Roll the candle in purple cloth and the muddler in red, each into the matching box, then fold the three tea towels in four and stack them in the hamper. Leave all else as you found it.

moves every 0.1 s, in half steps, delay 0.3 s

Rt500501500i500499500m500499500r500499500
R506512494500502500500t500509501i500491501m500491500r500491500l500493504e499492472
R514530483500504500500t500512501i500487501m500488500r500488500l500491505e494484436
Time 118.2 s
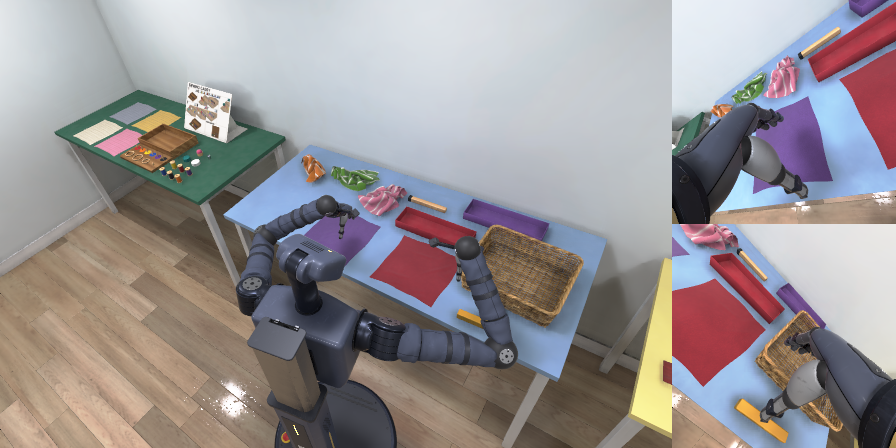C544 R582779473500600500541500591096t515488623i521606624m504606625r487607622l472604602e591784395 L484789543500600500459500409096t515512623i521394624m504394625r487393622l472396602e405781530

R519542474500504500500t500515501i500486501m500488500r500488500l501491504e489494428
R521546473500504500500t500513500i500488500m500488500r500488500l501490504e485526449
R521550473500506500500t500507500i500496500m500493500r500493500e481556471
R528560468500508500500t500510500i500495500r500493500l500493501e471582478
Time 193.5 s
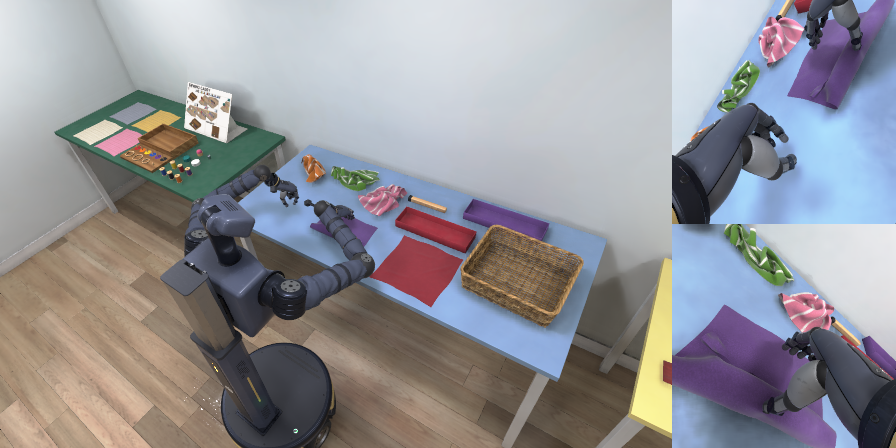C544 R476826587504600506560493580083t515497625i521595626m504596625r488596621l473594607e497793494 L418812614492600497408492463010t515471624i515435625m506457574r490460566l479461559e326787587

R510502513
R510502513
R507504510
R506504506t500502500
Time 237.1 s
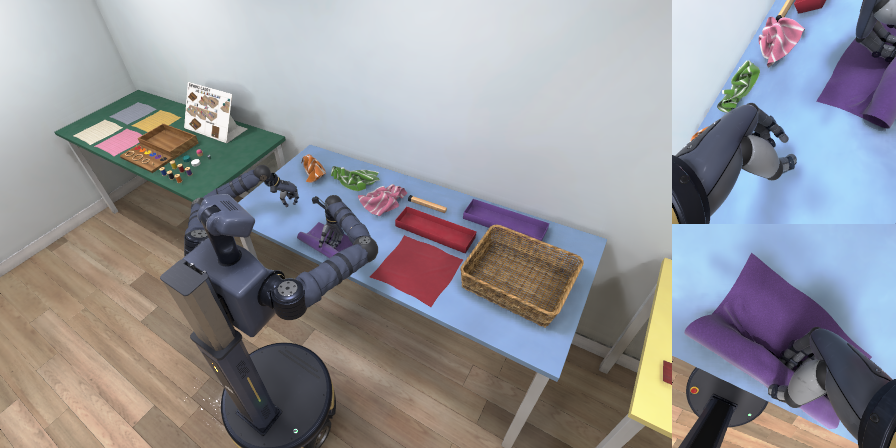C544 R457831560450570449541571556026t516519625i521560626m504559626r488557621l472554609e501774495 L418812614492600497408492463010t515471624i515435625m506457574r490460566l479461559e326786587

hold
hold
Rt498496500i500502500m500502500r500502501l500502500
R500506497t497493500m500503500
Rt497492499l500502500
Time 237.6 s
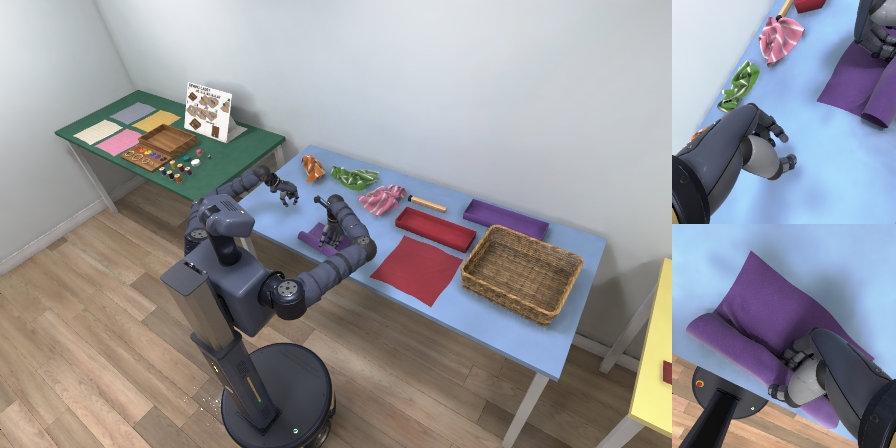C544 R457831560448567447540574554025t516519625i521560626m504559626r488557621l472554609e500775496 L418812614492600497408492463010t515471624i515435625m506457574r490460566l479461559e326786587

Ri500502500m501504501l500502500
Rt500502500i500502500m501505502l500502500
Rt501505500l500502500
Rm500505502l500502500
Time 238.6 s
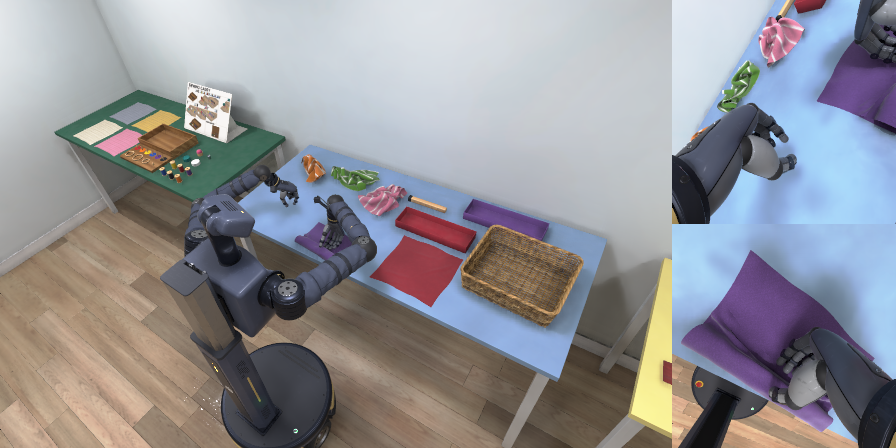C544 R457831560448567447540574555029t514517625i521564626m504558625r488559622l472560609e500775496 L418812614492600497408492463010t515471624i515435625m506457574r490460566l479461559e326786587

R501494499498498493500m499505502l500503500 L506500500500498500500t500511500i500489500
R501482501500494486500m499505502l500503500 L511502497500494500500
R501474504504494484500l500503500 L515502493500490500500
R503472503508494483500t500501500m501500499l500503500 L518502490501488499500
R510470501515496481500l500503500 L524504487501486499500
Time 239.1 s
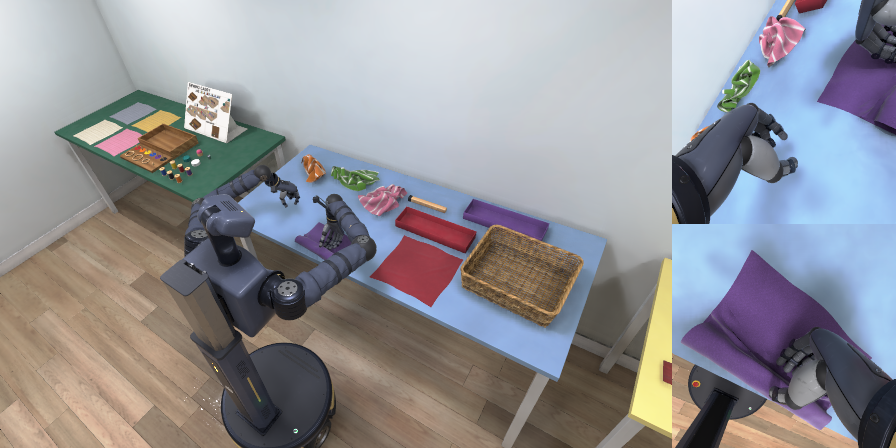C544 R457831560451569446542573555031t514517625i521564626m503562627r488559622l472564609e499774497 L419812613492600496408492461021t515478624i515428625m506457574r490460566l479461559e326786588

R517470502521500481500t500501500 L527506484501484499500
R526470502525500483500m500499499 L528506482501482499500
R531472502525500483500 L531506480503480497500
R537474499525500480500 L532506478503480497500
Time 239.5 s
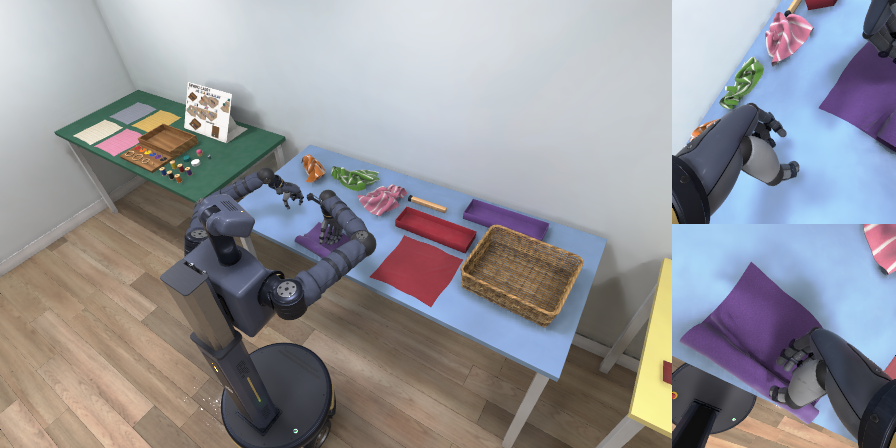C544 R459825561463579451549562562031t514518625i521564626m504563626r488559622l472568609e499768497 L423813611494600496412493453027t515482624i515424625m506457574r490460566l479461559e329787588

R541480498525500480500t500501500e525474463 L535508478503480497500
R545486496526500481500 L536508477503480497500
R547490495525500483500 L539508477503482497500
R547496492522500483500 L541508478503482497500
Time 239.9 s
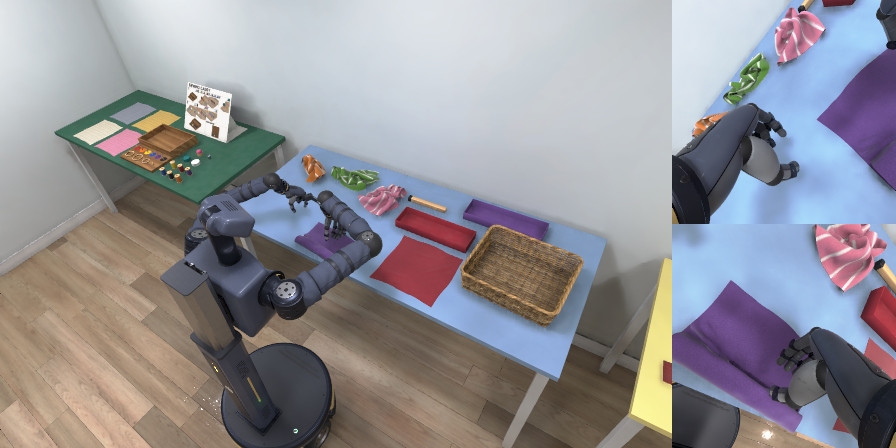C544 R466819562475591467556541572030t514518625i521564626m504562625r488559622l472569609e504763491 L430815607496600497420495440027t515482624i515424625m506457574r490460566l479461559e335789589

R549500489522500483500 L542510477503482497500
R551504488521500484500 L541512478501482499500
R551506485520500485500 L539510479501484499500
R545508485517500488500 L535510481501486499500
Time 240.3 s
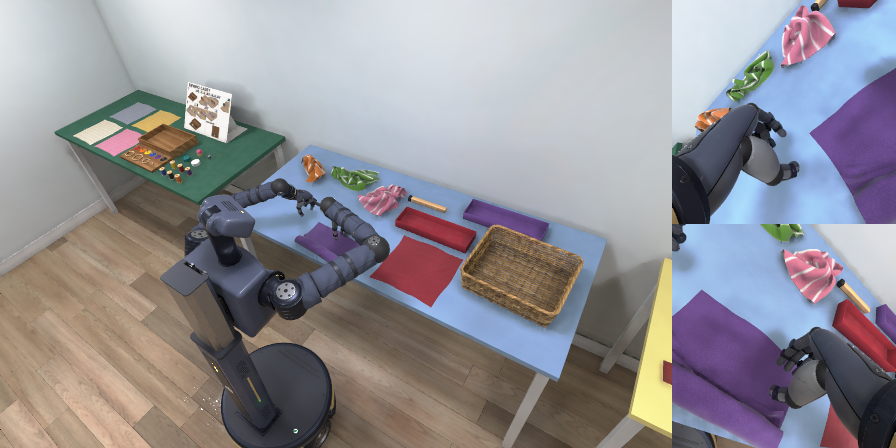C544 R477818561488598484560520577029t514519625i521564626m504562625r488559622l472569609e510760482 L439817602498600499429498430027t515482624i515424625m506457574r490460566l479461559e343792589

R538508487513500490500e515504464 L529508484501488499500
R523506494e508500480 L517504491
Re501498496 L506502497
R500502500500500500500
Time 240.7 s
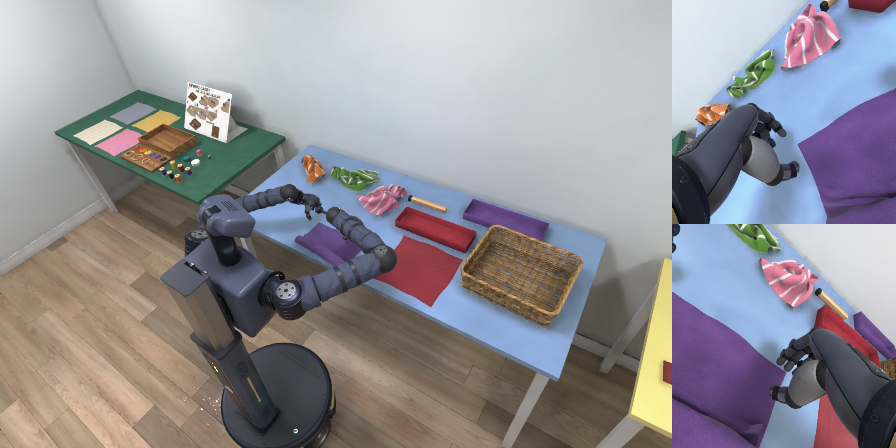C544 R488819559498600498562503579029t514519625i521564626m504562625r488559622l472569609e514762472 L447819598500600499438499422027t515482624i515424625m506457574r490460566l479461559e353794588

hold
hold
Rt500497500i500506501m500497497r500499499
Rt500487501i498519502m501486485r501490492l501495499
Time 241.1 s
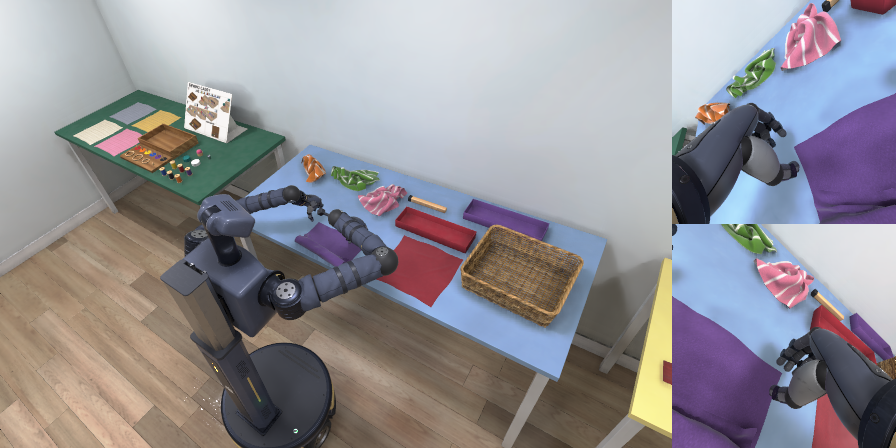C544 R490820559500600499561501579029t514519625i521564626m504562625r488559622l472569609e515762469 L448819597500600499439500421027t515482624i515424625m506457574r490460566l479461559e356794588

Rt501480501i496531501m502482468r502480473l505478487
Rt501474498i495530497m502489460r502482457l507470468
Rt501482497i496521495m501495470r501495459l505479458
Rt501489498i498511497r500502474l501494469
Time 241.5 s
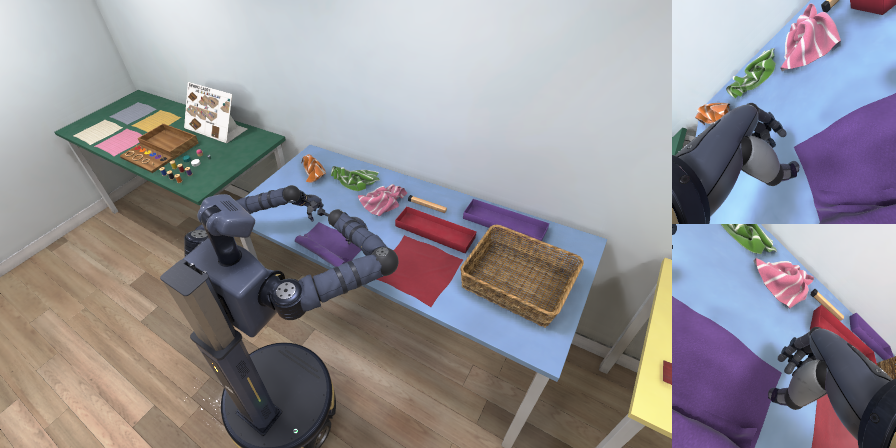C544 R490820558500600499562501579039t514511626i520577628m505551615r488552616l473565608e515762469 L448819597500600500439500421027t515482624i515424625m506457574r490460566l479461559e356794588

Rm500499494r500501492l500501483
Rm500501496r500500498
Rm500501497r500500498
Rr500500498l500500499
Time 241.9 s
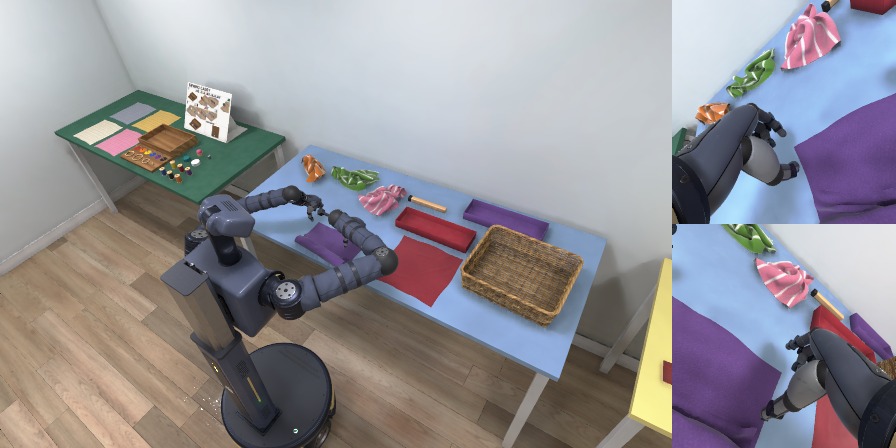C544 R490820558500600499562501579069t515489623i515603625m506542578r490540569l479539564e515762469 L448819597500600500439500421027t515482624i515424625m506457574r490460566l479461559e356794588

Rr500500498l500500499
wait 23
R503508497501502499500t500514502i500487502 L500510497501500499500
R504518493t500518502i500483502 L498520493
R507530490501504499500t500516501i500485501 L497532492503500500500
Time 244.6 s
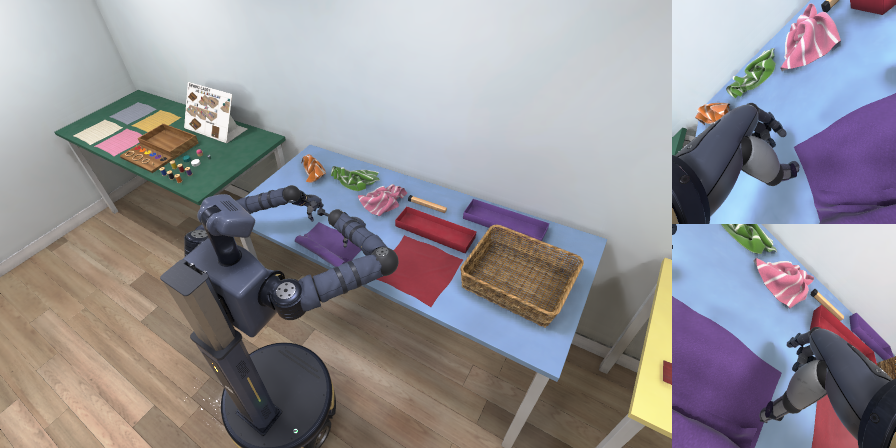C544 R490820558500600499562501579072t516488623i515605624m506543575r490540566l479539560e515762469 L448819597500600500439500421027t515482624i515424625m506457574r490460566l479461559e356794588

R508536491501506499500t500512500i500489500 L497540492
R506540494501504499500t500513500i500490500 L498544493501500499500
R501540496503504500500t500507500i500490500 L499542496501500499500
R500534497t500504500i500496500 L499536499
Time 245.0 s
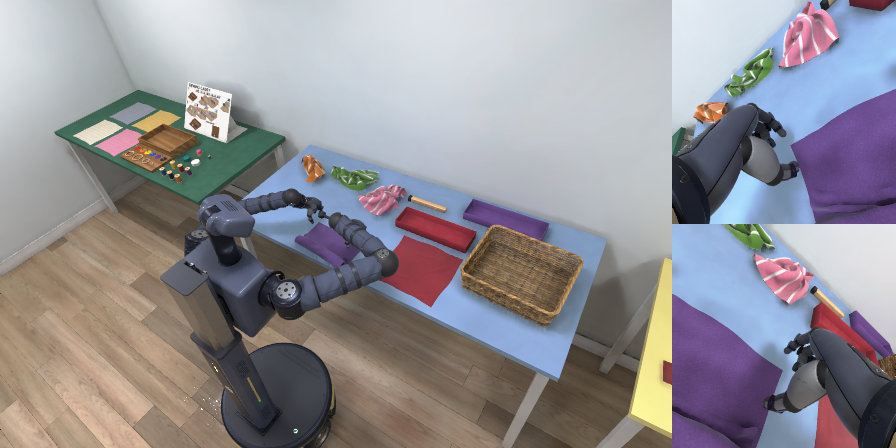C544 R491824557501600500563500578048t516504625i515589626m506543575r490540566l479539560e516764468 L448823596501600501439501421027t515482624i515424625m506457574r490460566l479461559e355796587

R500526500501500499500t500502500i500497500 L500526500
R500514500 L500514500
Rt499500500i500497500
Rt500505499i500492499m500500498r500501498l500500499
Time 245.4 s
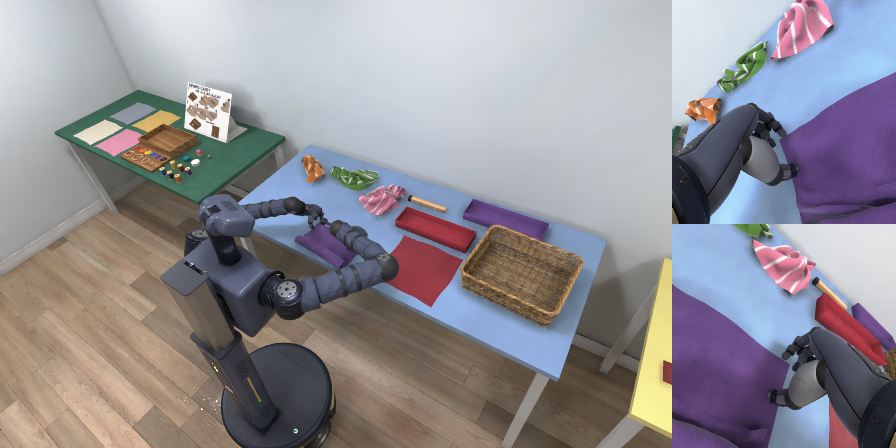C544 R491832556501600501565498576032t516514625i515578626m506543575r490540566l479539560e516769468 L448832595501600502439502421027t515482624i515424625m506457574r490460566l479461559e353801585

R500500500t500502500i500497500m500500499r500501500l501500500
Rt500501500i500502500m500500501
R500502500m500500501r500500501l500500501 L500502500
R500504500 L500504500
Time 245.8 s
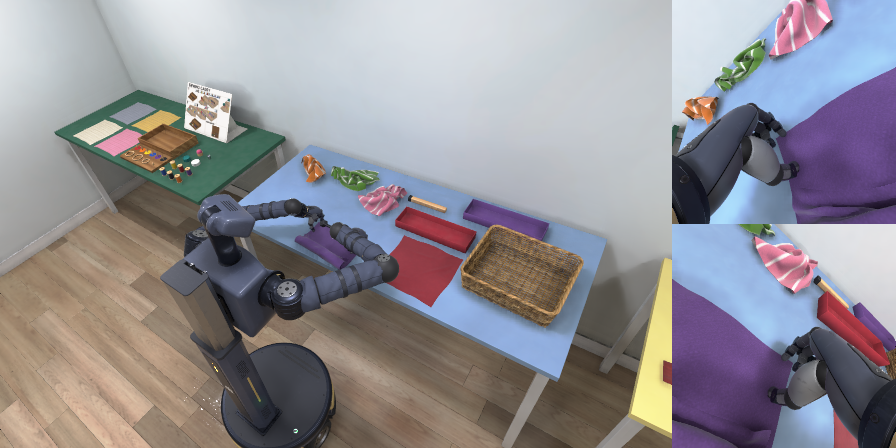C544 R491834556502600502565498576028t515516624i515574626m506543574r490540566l479539559e516770468 L448834595501600502439502421027t515482624i515424625m506457574r490460566l479461559e353802585

R500506500 L500506500
L500508500
R500506500
Rt500499500
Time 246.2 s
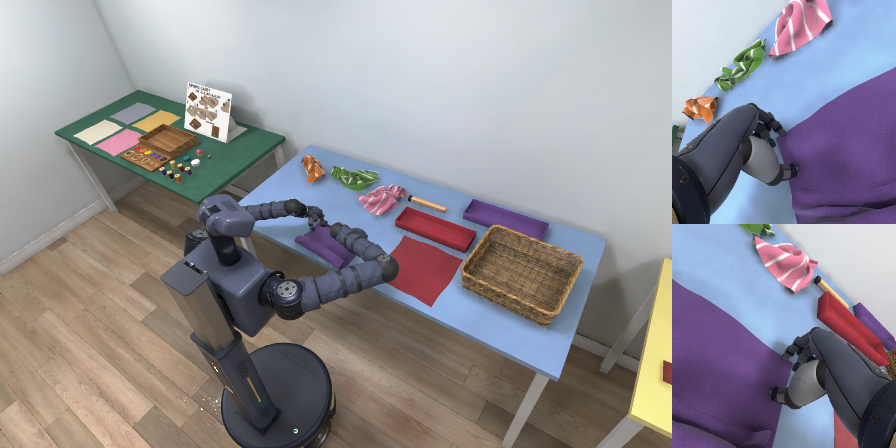C544 R491834556502600502565498576027t515518624i515576626m506543574r490541566l479539560e516770468 L448834595501600502439502421027t515482624i515424625m506457574r490460566l479461559e353802585

Lt501501501
hold
Rt500503500i500495500 L500508500t501497500i500503500
Rt500504500 Lt500495500i500504500
Ri500495500 L500508500
Rt500504500i499494500 Li500504500
Rt500504500 L501506501t501495500i500504500
